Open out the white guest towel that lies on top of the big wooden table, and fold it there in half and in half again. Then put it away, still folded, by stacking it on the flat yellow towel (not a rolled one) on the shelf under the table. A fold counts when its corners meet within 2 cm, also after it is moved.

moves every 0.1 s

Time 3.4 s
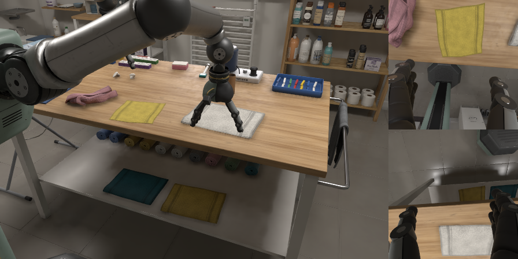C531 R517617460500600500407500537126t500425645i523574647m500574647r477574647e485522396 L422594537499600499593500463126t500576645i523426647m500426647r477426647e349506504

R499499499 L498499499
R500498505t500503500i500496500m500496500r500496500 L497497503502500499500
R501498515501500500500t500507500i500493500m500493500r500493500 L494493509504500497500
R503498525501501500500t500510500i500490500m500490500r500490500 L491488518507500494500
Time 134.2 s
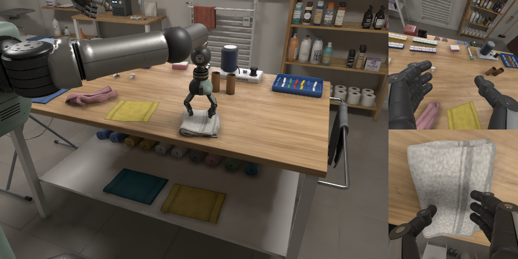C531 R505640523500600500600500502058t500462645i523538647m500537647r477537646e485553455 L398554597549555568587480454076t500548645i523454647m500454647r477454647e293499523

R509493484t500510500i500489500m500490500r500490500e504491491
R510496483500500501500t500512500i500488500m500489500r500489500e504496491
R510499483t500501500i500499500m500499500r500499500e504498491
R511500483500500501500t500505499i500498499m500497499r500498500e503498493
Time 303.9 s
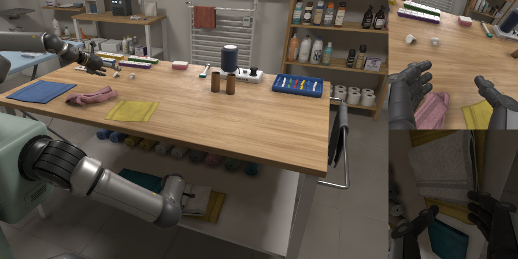C531 R479766529515585550476552418051t500465645i523533647m500533647r477533647e476679420 L398622597549555568587480454076t500548645i523454647m500454647r477454647e293566523

R461495471508511497500
R458499472508512497500
R458502476509512497500
R460506482509511496500
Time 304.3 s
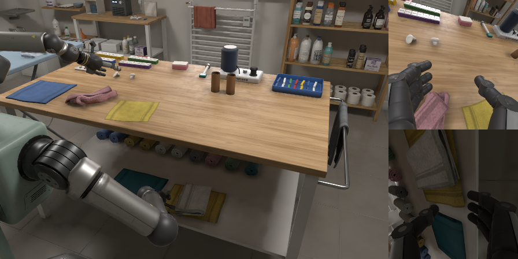C531 R462765517528578556466563430051t500465645i523533647m500534647r477533647e473682408 L398622597549555568587480454076t500548645i523454647m500454647r477454647e293567523

R463509488508511495500
R466511492508511494500
R466513495509512493500m500499500
R464515498509512492500
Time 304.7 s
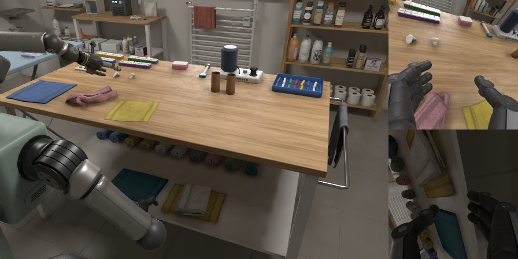C531 R446771513543568559460573444051t500465645i523533647m500533647r477533647e461693413 L398622597549555568587480454076t500548645i523454647m500454647r477454647e293567523

R462517500509512492500
R462517501509512492500
R470512501508510494500
R480507501505506496500
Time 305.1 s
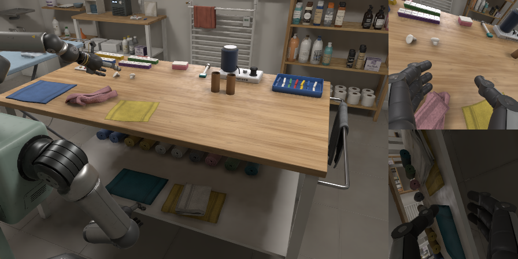C531 R431778513559556558460583461050t500465645i523533647m500533647r477533647e437705425 L398622597549555568587480454076t500548645i523454647m500454647r477454647e293567523

R491503500502503498500
R498500500501501499500
R501499500
hold
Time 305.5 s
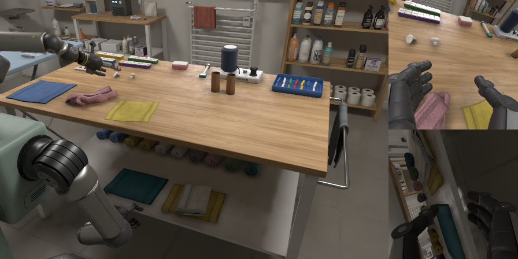C531 R429778513562554557461584463050t500465645i523533647m500533647r477533647e432707426 L398622597549555568587480454076t500548645i523454647m500454647r477454647e293567523

hold
hold
hold
R501500500
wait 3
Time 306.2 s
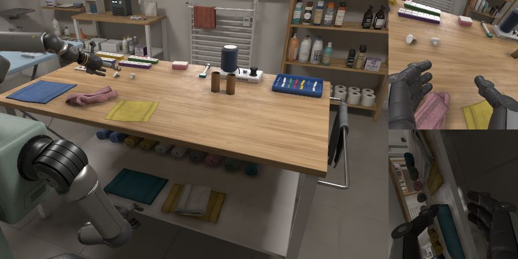C531 R429779513562554557461584463050t500465645i523533647m500533647r477533647e432707426 L398622597549555568587480454076t500548645i523454647m500454647r477454647e293567523

hold
hold
hold
hold
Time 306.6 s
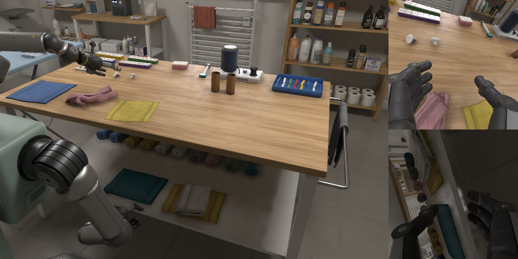C531 R429779513562554557461584463050t500465645i523533647m500533647r477533647e432707426 L398622597549555568587480454076t500548645i523454647m500454647r477454647e293567523

hold
hold
hold
hold
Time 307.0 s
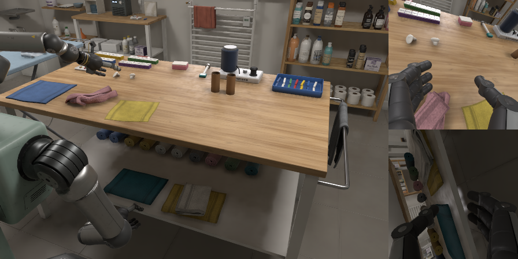C531 R429779513562554557461584463050t500465645i523533647m500533647r477533647e432707426 L398622597549555568587480454076t500548645i523454647m500454647r477454647e293567523

done
